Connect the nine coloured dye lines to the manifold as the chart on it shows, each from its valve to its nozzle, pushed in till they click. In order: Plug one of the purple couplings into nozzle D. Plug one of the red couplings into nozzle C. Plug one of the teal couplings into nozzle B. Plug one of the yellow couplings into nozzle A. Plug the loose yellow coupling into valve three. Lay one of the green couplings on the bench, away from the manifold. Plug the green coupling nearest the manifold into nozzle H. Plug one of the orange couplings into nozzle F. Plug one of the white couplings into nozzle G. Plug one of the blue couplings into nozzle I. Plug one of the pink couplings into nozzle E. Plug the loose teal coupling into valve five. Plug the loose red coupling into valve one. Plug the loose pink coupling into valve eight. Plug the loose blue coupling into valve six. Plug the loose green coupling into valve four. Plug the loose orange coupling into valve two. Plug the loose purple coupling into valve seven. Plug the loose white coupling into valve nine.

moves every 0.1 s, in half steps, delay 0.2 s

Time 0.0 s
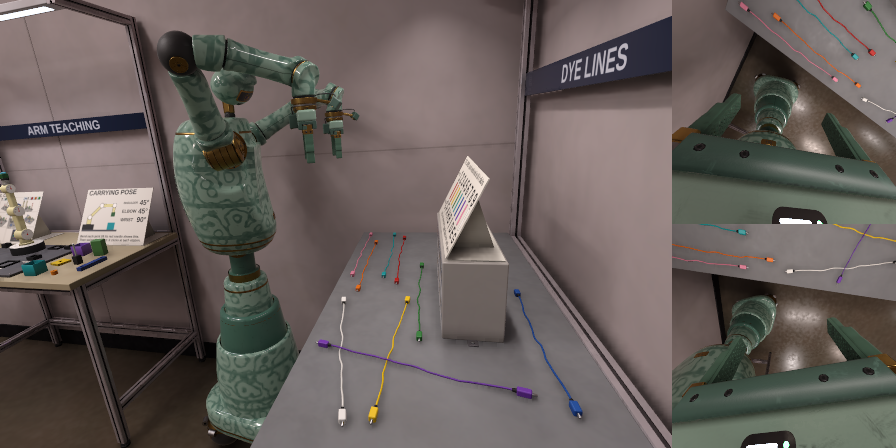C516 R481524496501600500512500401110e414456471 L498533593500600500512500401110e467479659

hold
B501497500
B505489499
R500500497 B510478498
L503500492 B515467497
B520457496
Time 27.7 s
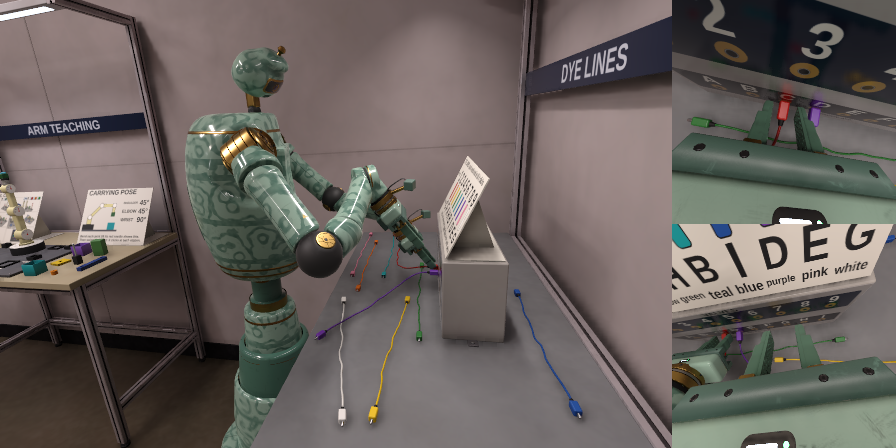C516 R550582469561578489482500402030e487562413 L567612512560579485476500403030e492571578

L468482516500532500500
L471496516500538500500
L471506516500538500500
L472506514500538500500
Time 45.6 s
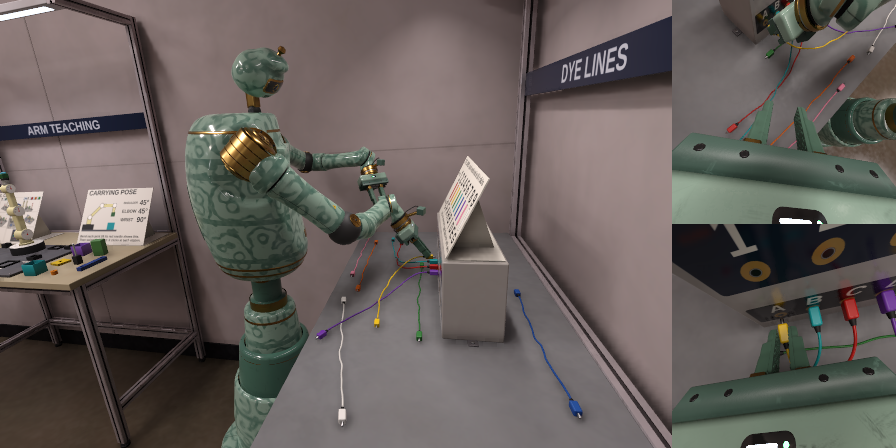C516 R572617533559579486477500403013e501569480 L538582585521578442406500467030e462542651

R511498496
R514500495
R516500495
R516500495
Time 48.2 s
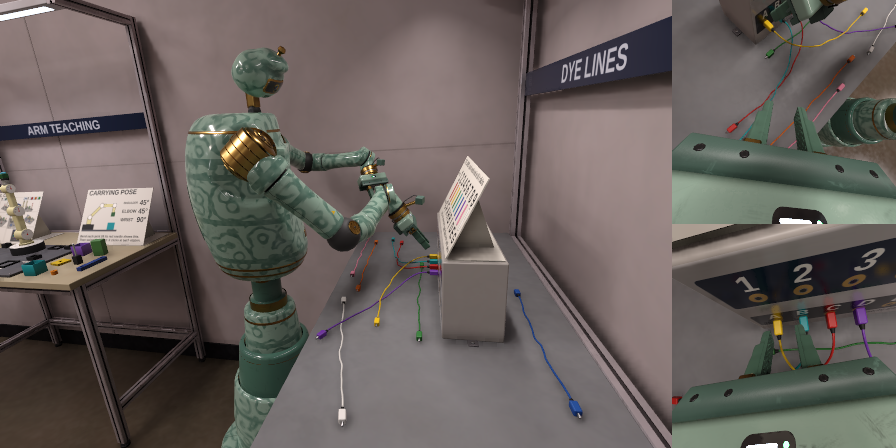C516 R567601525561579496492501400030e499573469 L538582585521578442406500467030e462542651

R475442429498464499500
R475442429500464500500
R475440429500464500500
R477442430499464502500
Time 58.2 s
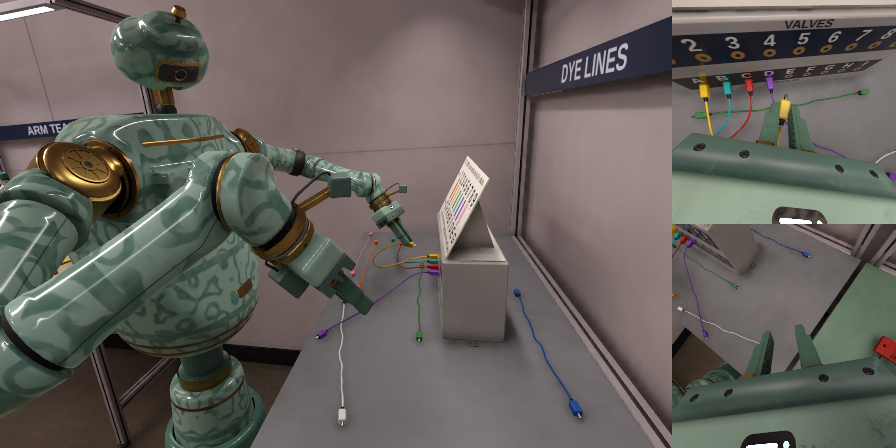C516 R504557354554578532552499415030e417545303 L551591508554579471453500412013e462531562

L557506527501464498500
L552520511501472498500
L540522500500482500500
L521516496
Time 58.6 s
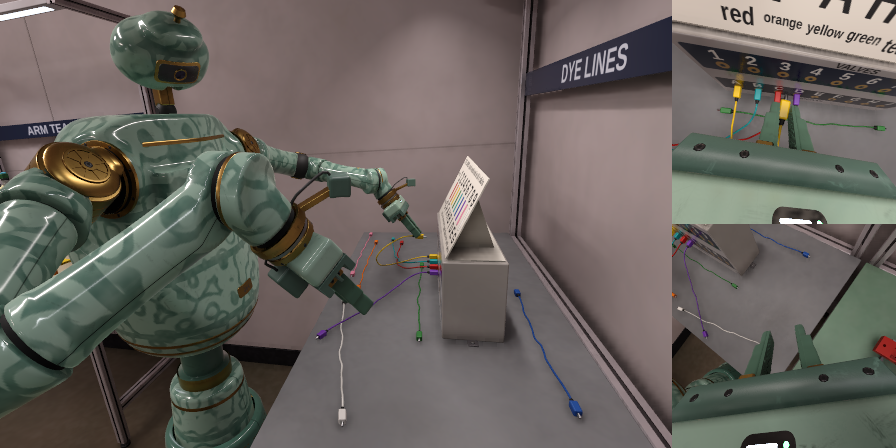C516 R504557353554578532552499415030e417545303 L562592513560579484474500403013e466538559

hold
hold
hold
hold
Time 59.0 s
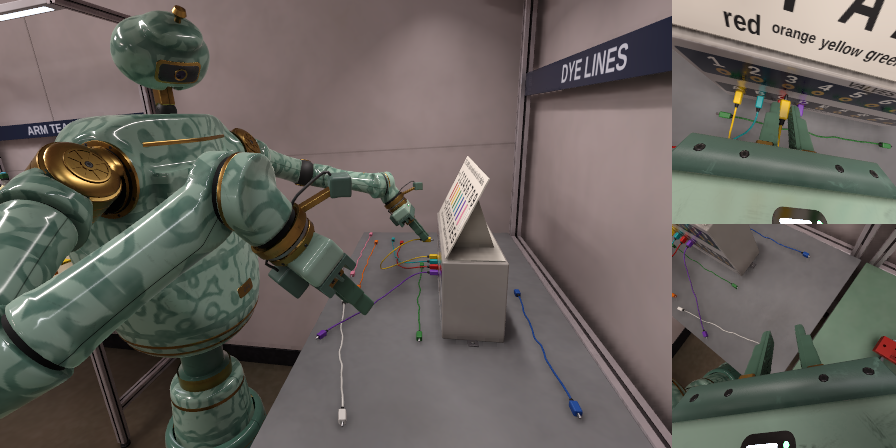C516 R504557353554578532552499415030e417545303 L564593513560579485476500403013e468541556

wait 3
L502500501
L506500499
L510500497
L511500498
L511500498
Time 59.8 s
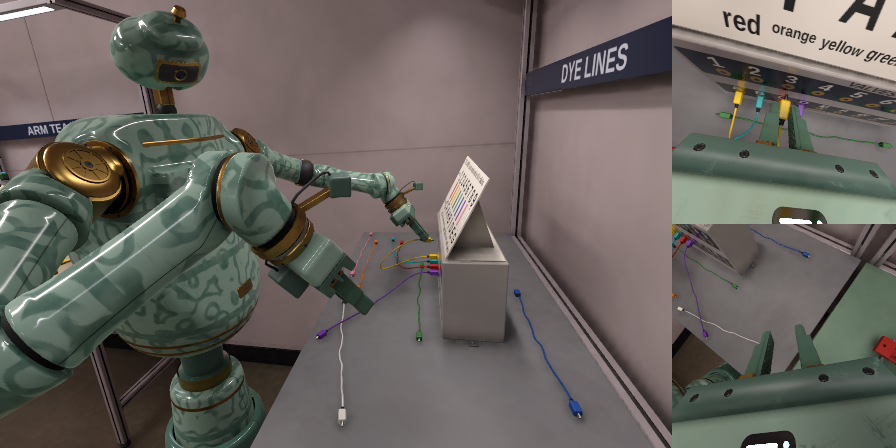C516 R504557354554578532552499415030e417545303 L565594512560579485476500403013e469542556

L511498498
L511498496
L511498496
L512500497
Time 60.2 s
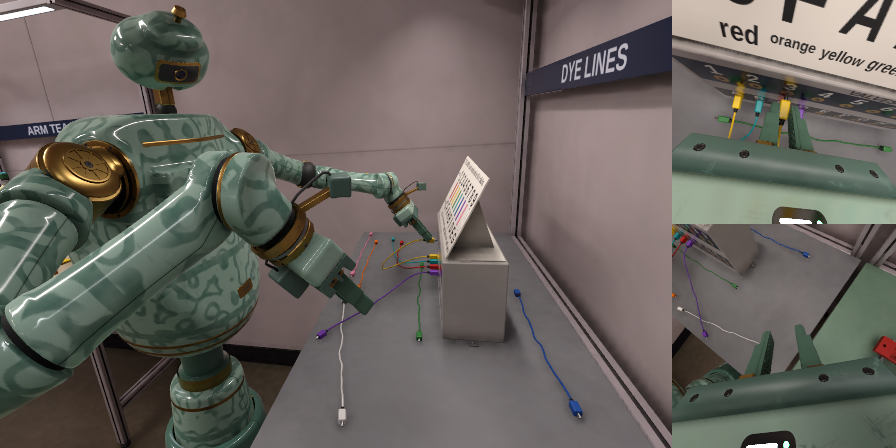C516 R504557354554578532552499415030e417545303 L567594512560579485476500403013e471543554

L514500498
L517500498
L520500497
L521500496
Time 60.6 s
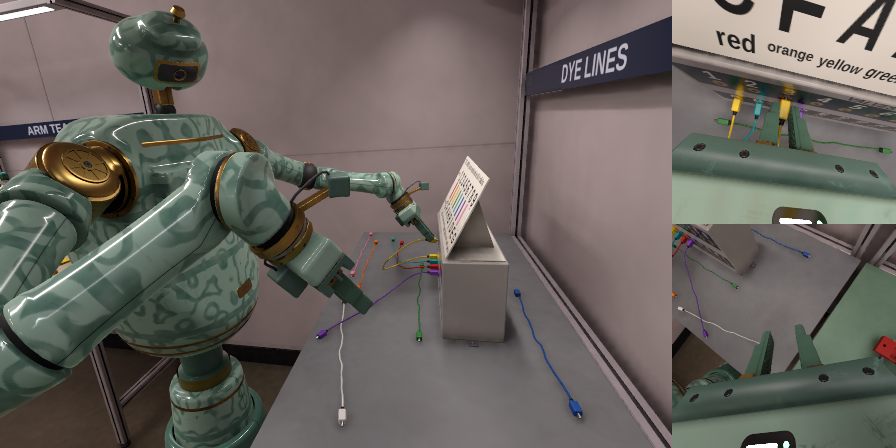C516 R503557354554578532552499415030e417545303 L568593512559579485476500403013e472544553

L521500496
L503500500500500497500
hold
hold
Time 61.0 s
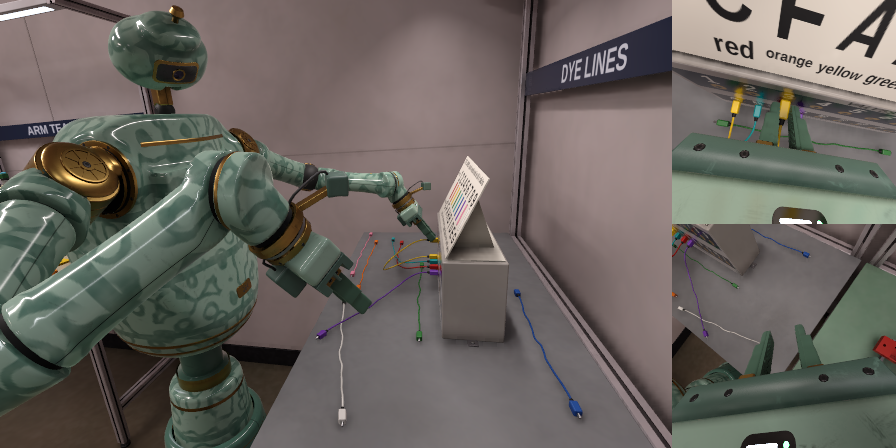C516 R503557354554578532552499415030e417545303 L569594511558580485476500403013e473545552

hold
hold
hold
L500500500500500500500
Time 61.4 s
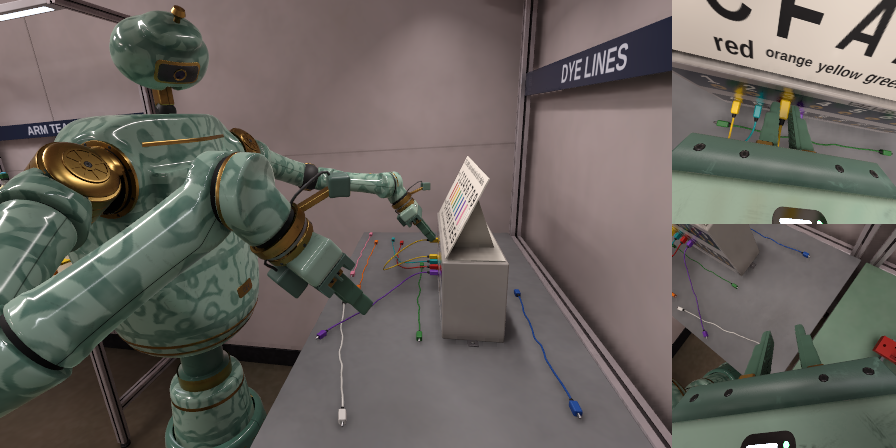C516 R504557354554578532552499415030e417545303 L569594511559579485476500403013e473544552

hold
hold
hold
L501500498500500500517
hold
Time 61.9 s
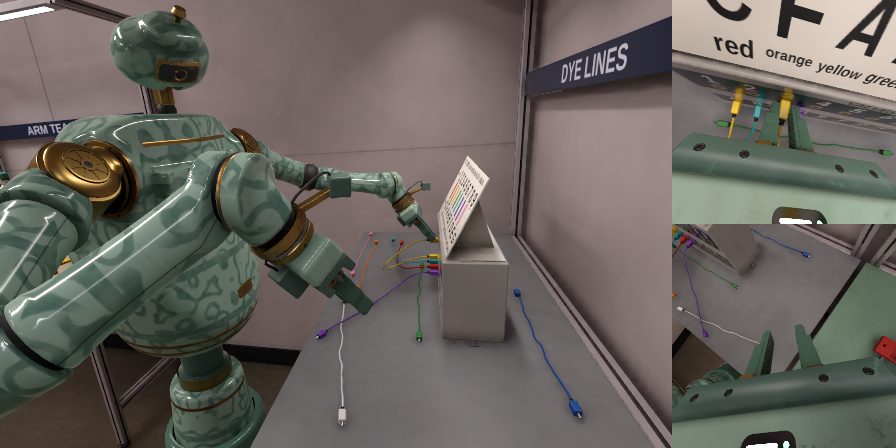C516 R504557353554578532552499415030e417545303 L569594511559579485476500403013e472544553

hold
hold
L493490502
L482468504
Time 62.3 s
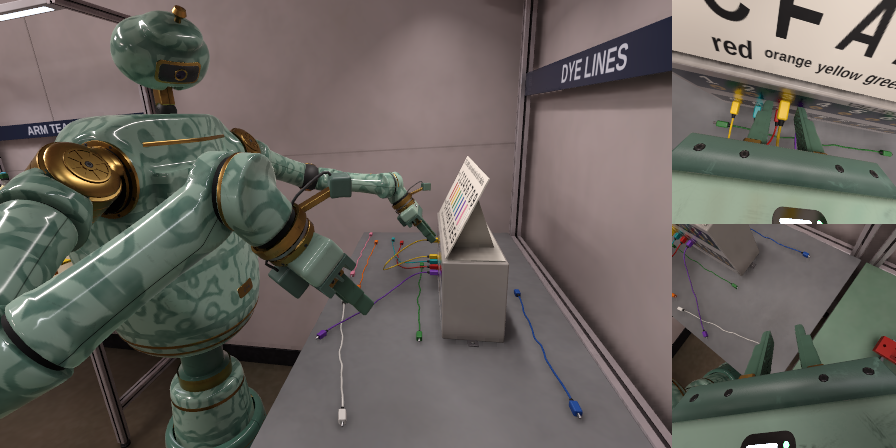C516 R504557353554578532552499415030e417545303 L569594511559579485476500403030e472544552

L472454491500506497500
L465458464501520498500
L465472436500532500500
L470486423499538502500
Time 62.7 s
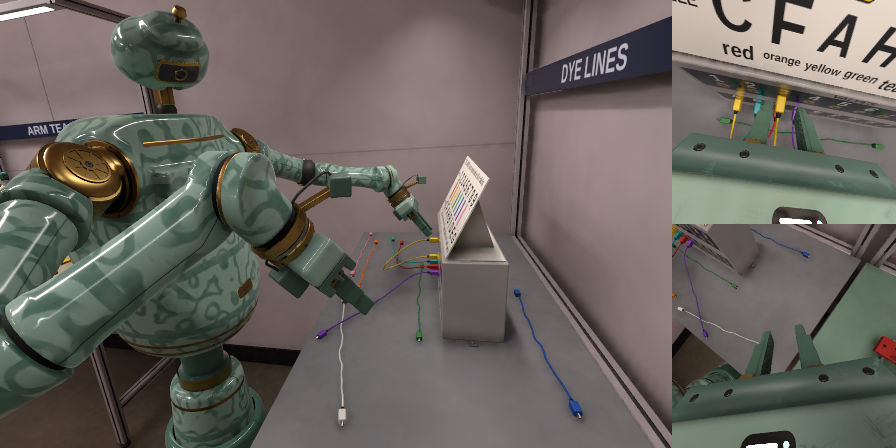C516 R504557354554578532552499415030e417545303 L563586507559579480467501406030e470540556

L475498419499538502500
L475512419500538500500
L473526420500538500500
L473544420500540500500
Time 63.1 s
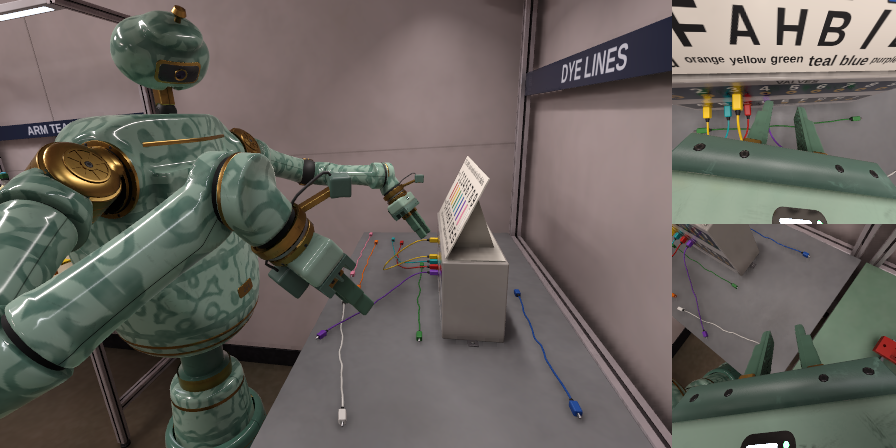C516 R504557353554578532552499415030e417545303 L559586492552579467446501416030e472542554

L473556420500540500500
L474562421499538502500
L473562420500538500500
L473558422500538500500
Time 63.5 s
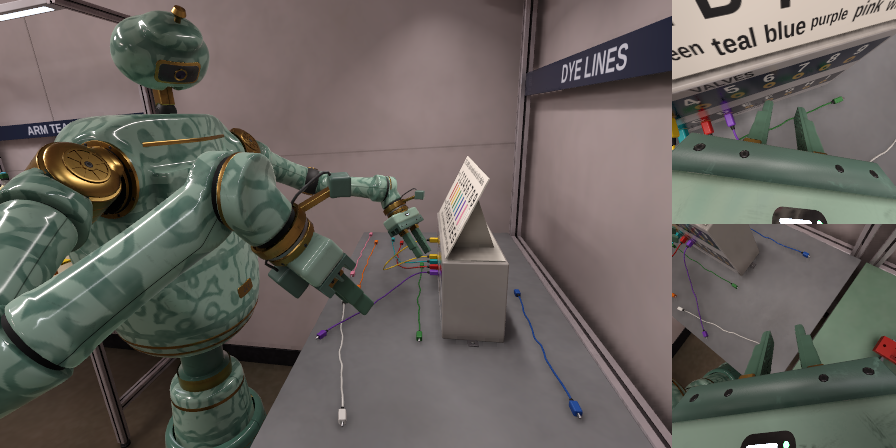C516 R504557354554578532552499415030e417545303 L553597475540579454424500435030e475550547

L472554424500538500500
L472544424500538500500
L471538421500538500500
L473534422500538500500
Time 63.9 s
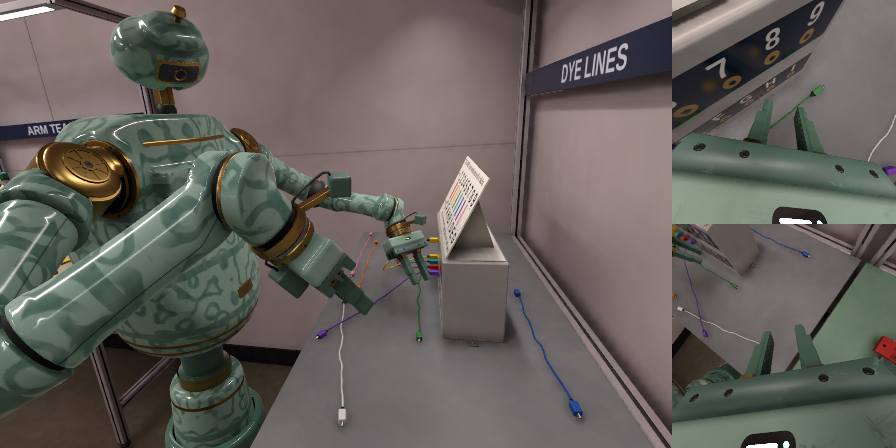C516 R504557354554578532552499415030e417545303 L547609457524579444408501461030e479558538

L474530431500534500500
L479522444500528500500
L485514464500518500500
L492508484500508500500
